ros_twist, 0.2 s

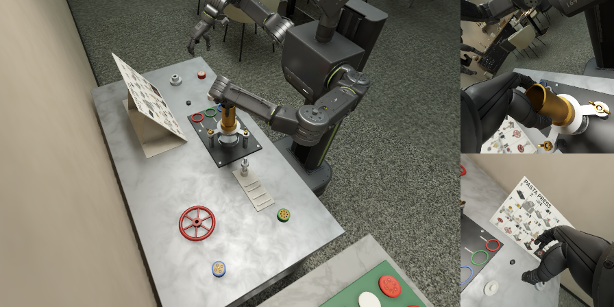R 437 -299 292, 0 0 -100, 100 -1 0, 58, tips 12 4 105, 20 75 106, 5 75 106, -8 34 55, -18 33 50. L 458 -17 199, 1 -1 -100, 54 84 -1, 54, tips 12 -7 104, 21 -74 105, 6 -73 105, -9 -36 47, -18 -35 43. Base. Camera 816 653 916, -29 -53 -80, -88 48 0

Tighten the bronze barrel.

right_twist: {linear: {x: 0.000, y: 0.000, z: 0.000}, angular: {x: 0.00, y: 0.00, z: 0.00}}
right_gripper: {position: 0.059}
right_thumb: {thumb_x: 0.000, thumb_y: 0.000, thumb_z: 0.000}
right_index: {index_x: 0.000, index_y: 0.000, index_z: 0.000}
right_middle: {middle_x: 0.000, middle_y: 0.000, middle_z: 0.000}
right_ring: {ring_x: 0.000, ring_y: 0.000, ring_z: 0.000}
right_little: {little_x: 0.000, little_y: 0.000, little_z: 0.000}
left_twist: {linear: {x: 0.000, y: 0.000, z: 0.000}, angular: {x: 0.00, y: 0.00, z: 0.00}}
left_gripper: {position: 0.065}
left_thumb: {thumb_x: 0.000, thumb_y: 0.032, thumb_z: 0.000}
left_index: {index_x: -0.002, index_y: -0.035, index_z: 0.000}
left_middle: {middle_x: 0.000, middle_y: -0.038, middle_z: 0.000}
left_ring: {ring_x: 0.001, ring_y: 0.002, ring_z: 0.015}
left_little: {little_x: -0.002, little_y: 0.003, little_z: 0.010}
cmd_vel: {linear: {x: 0.000, y: 0.000}, angular: {z: 0.00}}
